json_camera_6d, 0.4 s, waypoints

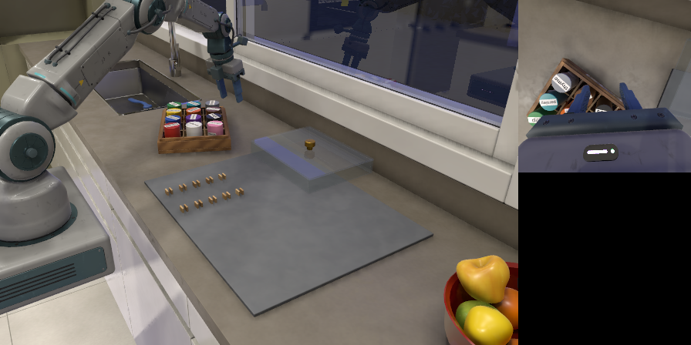R -86 -237 1413, 16 77 61, 77 30 -57, 55. Base. Camera 563, 0 -89 -46
{"arm": {"position": [-0.086, -0.237, 1.413], "rotation": [0.621, -0.561, 0.547, 0.768, 0.295, -0.569], "gripper": 0.055}, "base": [0.000, 0.000, 0.000]}

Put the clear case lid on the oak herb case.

{"arm": {"position": [0.016, -0.189, 1.316], "rotation": [0.634, -0.472, 0.613, 0.769, 0.294, -0.568], "gripper": 0.055}, "base": [0.000, 0.000, 0.000]}
